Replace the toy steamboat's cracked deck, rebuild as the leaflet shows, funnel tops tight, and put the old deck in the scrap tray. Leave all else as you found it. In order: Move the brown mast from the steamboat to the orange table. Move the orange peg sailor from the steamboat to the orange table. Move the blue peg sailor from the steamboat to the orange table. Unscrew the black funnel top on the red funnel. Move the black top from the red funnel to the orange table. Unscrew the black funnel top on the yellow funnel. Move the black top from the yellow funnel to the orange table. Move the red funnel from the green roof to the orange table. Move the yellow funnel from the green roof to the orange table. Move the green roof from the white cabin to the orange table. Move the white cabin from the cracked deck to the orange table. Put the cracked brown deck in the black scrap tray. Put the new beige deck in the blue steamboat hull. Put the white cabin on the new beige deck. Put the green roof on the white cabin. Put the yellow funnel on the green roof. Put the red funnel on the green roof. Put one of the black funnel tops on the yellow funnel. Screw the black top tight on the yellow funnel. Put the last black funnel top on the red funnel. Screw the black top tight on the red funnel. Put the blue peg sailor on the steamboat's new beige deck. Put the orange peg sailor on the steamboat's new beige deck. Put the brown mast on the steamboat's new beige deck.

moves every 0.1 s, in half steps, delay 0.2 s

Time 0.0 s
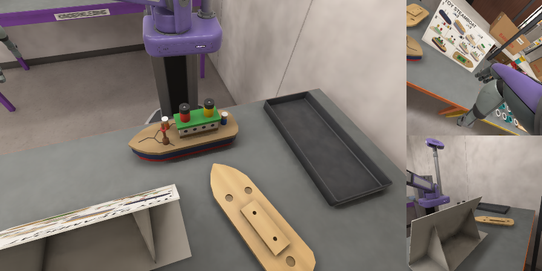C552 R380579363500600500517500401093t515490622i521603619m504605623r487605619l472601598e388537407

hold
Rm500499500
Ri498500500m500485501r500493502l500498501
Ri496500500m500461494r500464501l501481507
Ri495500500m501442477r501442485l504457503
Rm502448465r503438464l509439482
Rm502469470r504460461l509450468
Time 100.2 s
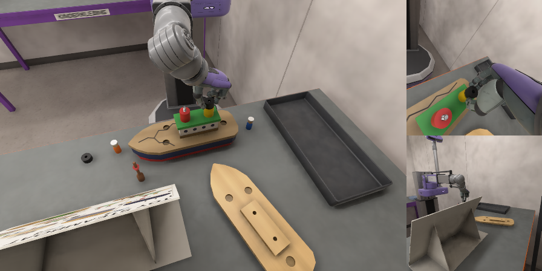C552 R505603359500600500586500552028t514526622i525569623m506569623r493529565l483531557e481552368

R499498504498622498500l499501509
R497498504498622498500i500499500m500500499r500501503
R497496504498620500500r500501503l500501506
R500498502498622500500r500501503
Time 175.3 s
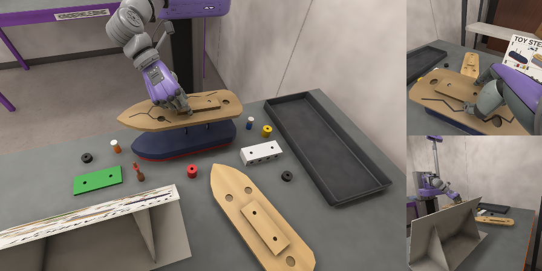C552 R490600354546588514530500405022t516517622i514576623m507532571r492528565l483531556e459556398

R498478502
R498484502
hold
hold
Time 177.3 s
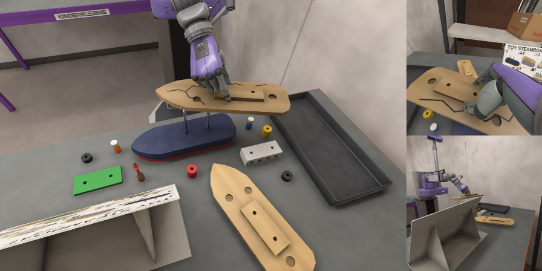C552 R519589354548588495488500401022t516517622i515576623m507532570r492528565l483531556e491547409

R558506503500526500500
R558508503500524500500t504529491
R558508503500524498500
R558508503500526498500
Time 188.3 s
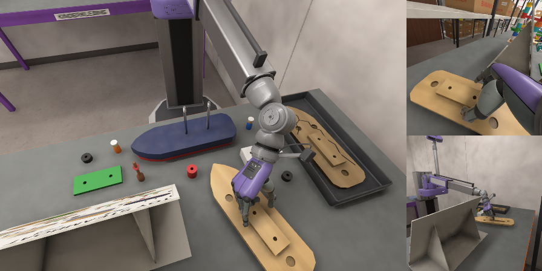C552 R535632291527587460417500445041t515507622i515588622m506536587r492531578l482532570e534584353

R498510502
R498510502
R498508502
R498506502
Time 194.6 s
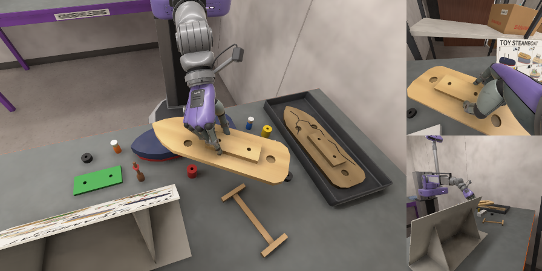C552 R511599325546588484470499405021t517518622i515577623m507533570r492528565l483531556e490556385

R467470543498474500500
R465472541500474498500
R467474541500476498500
R467476541500476500500
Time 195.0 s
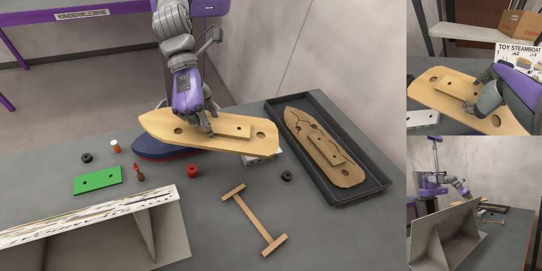C552 R504594333548588492488498401022t517518622i515577623m507533570r492528565l483531556e480552390

R467476543500476500500
R467478543500474500500
R467480541500474500500
R467484541500474500500
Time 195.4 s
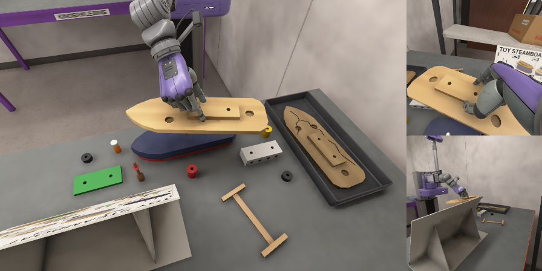C552 R498590342548588500504498400022t517518622i515577623m507533570r492528565l483531556e470548395

R469488542500476498500
R467496541500476498500
R472508538502476500500
R477524529502482500500
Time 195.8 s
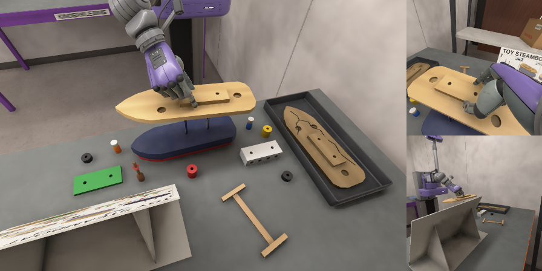C552 R492588350548587508521497402022t517518622i515577623m507533570r492528565l483531556e462547398

R485534518502490500500
R492532509
R497520504500498500500
R500508502
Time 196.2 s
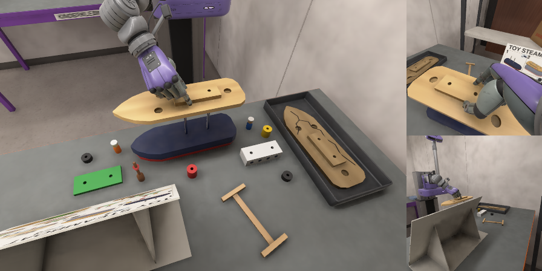C552 R489594354547587513530498405022t517518622i515577623m507533570r492528565l483531556e458552399

hold
hold
hold
hold
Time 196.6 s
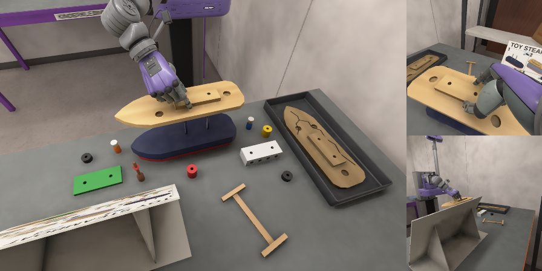C552 R489596354547587513530498405022t517518622i515577623m507533570r492528565l483531556e458553398

hold
hold
Rt504530490
hold
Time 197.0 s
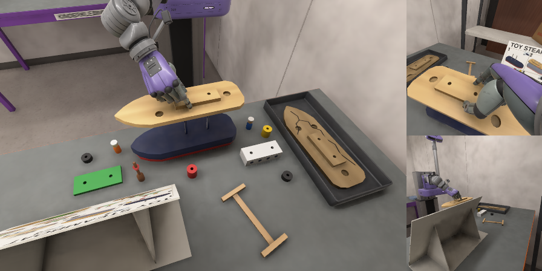C552 R489596354547587513530498405022t517518622i515577623m507533570r492528565l483531556e458553398

R500498502
hold
hold
hold
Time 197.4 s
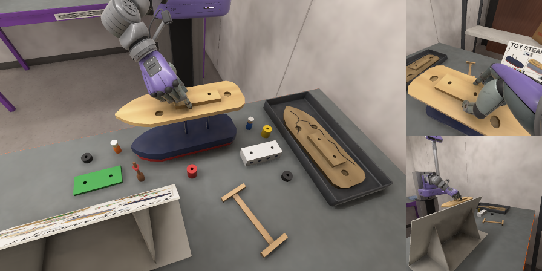C552 R489596354547587513530498405022t519518622i515577623m507533570r492528565l483531556e458553398

hold
R500498502500496500500
R500500502498494500500
R500504502
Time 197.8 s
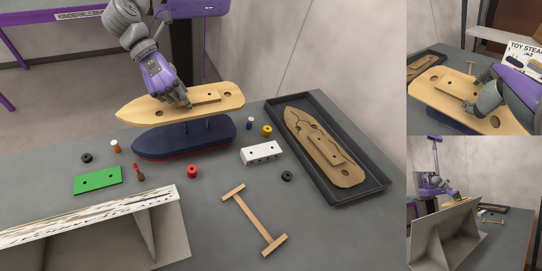C552 R489596354547588513531498405022t519518622i515577623m507533570r492528565l483531556e458553398

R500506502
R500508502
R498510502
R498510502t501530490
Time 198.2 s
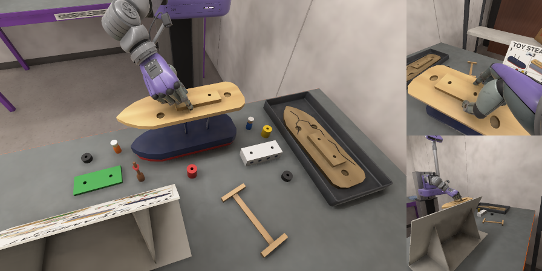C552 R490598355547588513533497406022t519518622i515577623m507533570r492528565l483531556e458555398

R498510502
R500510502
R500508502
R500508502
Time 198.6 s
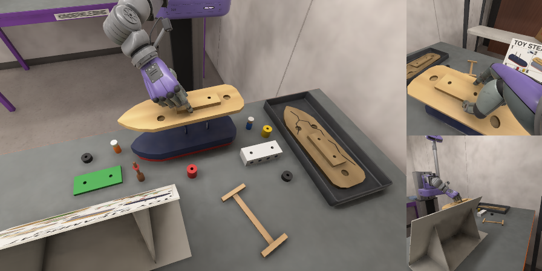C552 R489601355547587513533497406022t518518622i515577623m507533570r492528565l483531556e458557398

R498508502
R498508502502500500500
R498508500504500501500
R500510500504500503500
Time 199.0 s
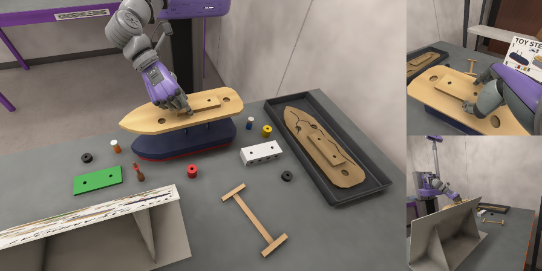C552 R489603355546588514533497406022t518518622i515577623m507533570r492528565l483531556e458559398

R500510500
R500508502502500500500
R498508502
R498508502
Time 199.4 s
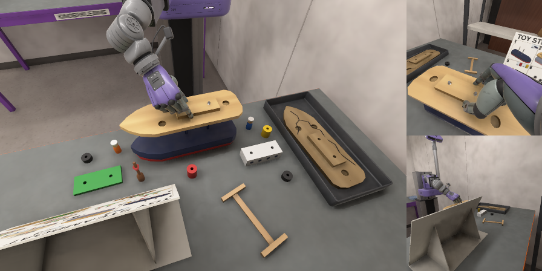C552 R490605354546588515533500406022t518518622i515577623m507533570r492528565l483531556e458561397

R500508502
R500508502
R500508502
R498510502
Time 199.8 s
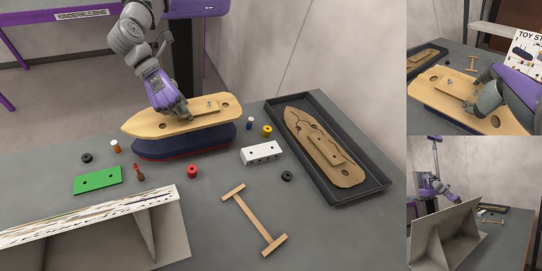C552 R490608354546587516533500406022t518518622i515577623m507533570r492528565l483531556e458563397

R498510502
R498510502
R500508502
R500508502
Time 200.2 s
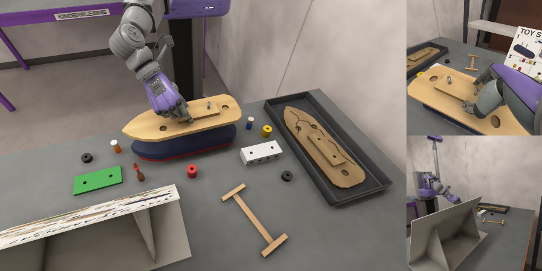C552 R489611354546587516533500406022t518518622i515577623m507533570r492528565l483531556e458565396

R500508500
R498508500
R498508502
R498510502
